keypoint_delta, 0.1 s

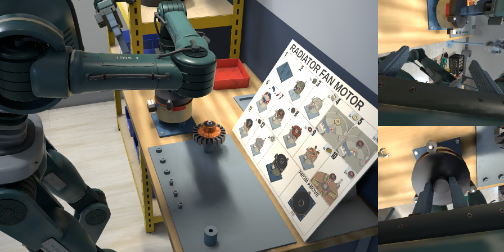R -39 586 1027, 1 100 0, 27 0 -96, 30. L -202 532 1204, 40 59 -70, -5 -75 -66, 110. Base. Camera 711, 0 57 82, 100 -1 0

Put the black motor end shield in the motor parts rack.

R501497501504500482494500517 L500500500 B500500500
